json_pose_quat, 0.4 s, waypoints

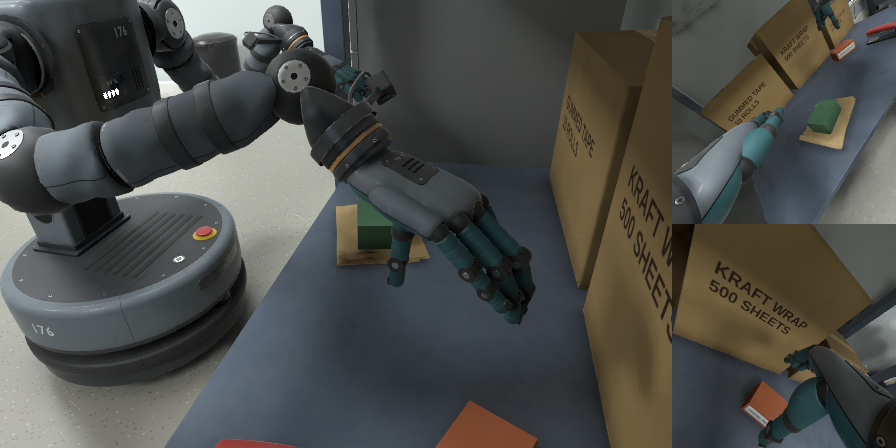R 662 -270 418, 19 -7 -98, 94 -28 20, 96, tips 15 -12 123, 21 105 125, 4 106 125, -13 107 122, -28 105 102. L 369 275 404, 19 -9 -98, -89 40 -21, 30, tips 55 -104 74, 27 -144 97, 4 -154 102, -18 -145 97, -40 -122 85. Camera 674 -609 681, -29 81 -51, 95 29 -7
{"right": {"position": [0.662, -0.270, 0.418], "rotation": [0.086, 0.797, 0.595, 0.057], "gripper": 0.096, "thumb": [0.015, -0.012, 0.123], "index": [0.021, 0.105, 0.125], "middle": [0.004, 0.106, 0.125], "ring": [-0.013, 0.107, 0.122], "little": [-0.028, 0.105, 0.102]}, "left": {"position": [0.369, 0.275, 0.404], "rotation": [0.056, -0.541, 0.834, -0.088], "gripper": 0.030, "thumb": [0.055, -0.104, 0.074], "index": [0.027, -0.144, 0.097], "middle": [0.004, -0.154, 0.102], "ring": [-0.018, -0.145, 0.097], "little": [-0.040, -0.122, 0.085]}}

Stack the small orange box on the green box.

{"right": {"position": [0.687, -0.326, 0.429], "rotation": [0.101, 0.824, 0.554, 0.066], "thumb": [0.015, -0.013, 0.123], "index": [0.021, 0.106, 0.124], "little": [-0.028, 0.104, 0.102]}, "left": {"position": [0.369, 0.275, 0.405], "rotation": [0.058, -0.539, 0.835, -0.093], "gripper": 0.029, "thumb": [0.056, -0.104, 0.074], "little": [-0.040, -0.123, 0.085]}}
